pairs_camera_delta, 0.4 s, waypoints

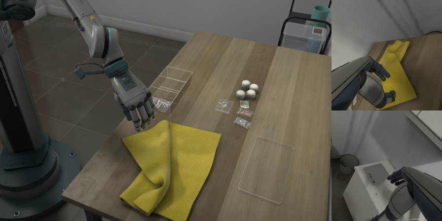R -617 -168 675, -1 77 63, 4 63 -77, 93, tips 15 -10 122, 21 103 119, 4 105 123, -13 105 119, -28 101 98. L -85 29 867, 10 74 67, -61 -48 63, 35, tips 15 -23 122, 21 -73 123, 4 -73 123, -13 -73 120, -27 -75 107. Camera 658, 1 -77 -63

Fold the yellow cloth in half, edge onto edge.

R: position x=+0 y=+0 z=+0 | L: position x=-3 y=+51 z=+38 rotation rx=-0.2 ry=+3.7 rz=+2.7 grip=+1 thumb thumb_x=+0 thumb_y=+1 thumb_z=+0 index index_x=+0 index_y=+1 index_z=+0 ring ring_x=+0 ring_y=+0 ring_z=+0 little little_x=+0 little_y=+1 little_z=+0
